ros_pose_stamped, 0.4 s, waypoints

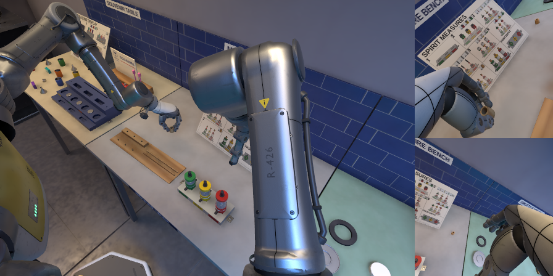R 600 -205 500, 0 0 -100, 100 0 0, 104, tips 9 -10 133, 25 112 135, 7 113 135, -11 113 131. L 585 293 150, 2 1 -100, -99 16 -2, 12, tips 16 -35 134, 26 -62 135, 6 -62 135, -11 -47 60. Base. Camera 331 -461 892, 35 60 -72, 87 -50 1
right_pose: {position: {x: 0.5998, y: -0.2054, z: 0.5001}, orientation: {x: -0.707, y: -0.707, z: 0.001, w: 0.000}}
right_gripper: {position: 0.1037}
right_thumb: {thumb_x: 0.0088, thumb_y: -0.0099, thumb_z: 0.1331}
right_index: {index_x: 0.0249, index_y: 0.1123, index_z: 0.1349}
right_middle: {middle_x: 0.0065, middle_y: 0.1127, middle_z: 0.1353}
right_ring: {ring_x: -0.0114, ring_y: 0.1131, ring_z: 0.1313}
left_pose: {position: {x: 0.5852, y: 0.2932, z: 0.1496}, orientation: {x: -0.646, y: 0.763, z: -0.003, w: 0.009}}
left_gripper: {position: 0.0116}
left_thumb: {thumb_x: 0.0160, thumb_y: -0.0345, thumb_z: 0.1336}
left_index: {index_x: 0.0261, index_y: -0.0625, index_z: 0.1351}
left_middle: {middle_x: 0.0064, middle_y: -0.0622, middle_z: 0.1351}
left_ring: {ring_x: -0.0107, ring_y: -0.0471, ring_z: 0.0602}
base: {forward: 0.0000, left: 0.0000, turn_left: 0.000}

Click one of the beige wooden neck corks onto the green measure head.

right_pose: {position: {x: 0.5995, y: -0.2048, z: 0.5004}, orientation: {x: -0.707, y: -0.707, z: 0.001, w: 0.000}}
left_pose: {position: {x: 0.5705, y: 0.1865, z: 0.1596}, orientation: {x: -0.531, y: 0.847, z: -0.003, w: 0.005}}
left_gripper: {position: 0.0000}
left_thumb: {thumb_x: 0.0165, thumb_y: -0.0535, thumb_z: 0.1276}
left_index: {index_x: 0.0236, index_y: -0.0525, index_z: 0.1318}
left_middle: {middle_x: 0.0060, middle_y: -0.0526, middle_z: 0.1307}
left_ring: {ring_x: -0.0106, ring_y: -0.0464, ring_z: 0.0603}
base: {forward: 0.0000, left: -0.0001, turn_left: 0.000}
